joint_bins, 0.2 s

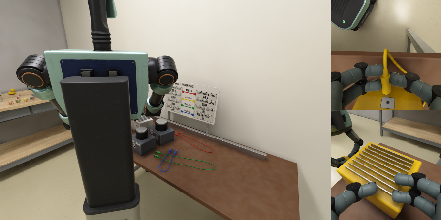R joints 34 -6 40 54 -65 -5, 615 6 117, 21 79 -57, 97 -24 3, 20, tips 0 -20 129, 12 19 131, -12 15 126. L joints 24 -6 59 6 -84 -140, 532 143 42, -2 -19 -98, 79 60 -13, 5, tips 0 12 128, 12 -10 130, -12 -11 130. Torso joints 886. Base. Camera -604 -105 717, 91 -19 -38, -19 -98 2

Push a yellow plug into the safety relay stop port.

128 128 127 128 128 128 50 128 128 128 128 128 128 128 129 129 128 128 127 128 128 128 0 128 128 128 128 128 128 128 128 128 128 128 128 128
